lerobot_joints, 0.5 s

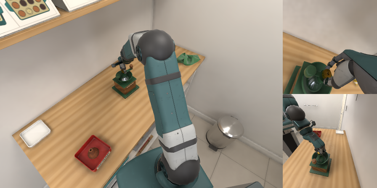R joints 1 37 94 12 0, 701 -1 179, 1 0 -100, 100 -2 1, 9, tips 8 29 124, 23 63 125, 6 45 71. Torso joints 737. Camera 10 145 803, 58 -23 -78, -37 -93 0
{"j1.pos": 1.4, "j2.pos": 36.8, "j3.pos": 94.1, "j4.pos": 11.8, "j5.pos": -0.1, "grip.pos": 10, "thumb_x.pos": 8.5, "thumb_y.pos": 29.3, "thumb_z.pos": 124.5, "index_x.pos": 22.6, "index_y.pos": 62.9, "index_z.pos": 125.2, "middle_x.pos": 6.5, "middle_y.pos": 44.6, "middle_z.pos": 70.9, "t1.pos": 737.4}

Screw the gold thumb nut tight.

{"j1.pos": 1.4, "j2.pos": 36.7, "j3.pos": 94.1, "j4.pos": 11.8, "j5.pos": 0.0, "grip.pos": 15, "thumb_x.pos": 17.2, "thumb_y.pos": 24.7, "thumb_z.pos": 124.3, "index_x.pos": 14.2, "index_y.pos": 68.1, "index_z.pos": 125.2, "middle_x.pos": 6.5, "middle_y.pos": 44.5, "middle_z.pos": 70.9, "t1.pos": 737.4}
